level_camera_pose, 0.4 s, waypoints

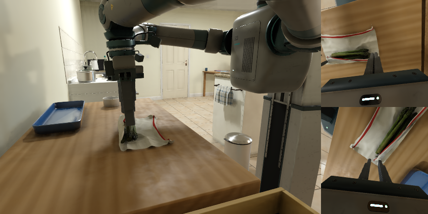R -130 187 721, 0 100 0, -80 0 -59, 27. L -84 156 484, 5 100 1, 21 0 -98, 2. Base. Camera 235, 0 24 97, 100 2 0
R468547430500600500420500441027 L479539371505600501521500402002 B500500500

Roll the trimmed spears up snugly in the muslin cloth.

R467551430501600500410501456027 L479539371505600501521500402003
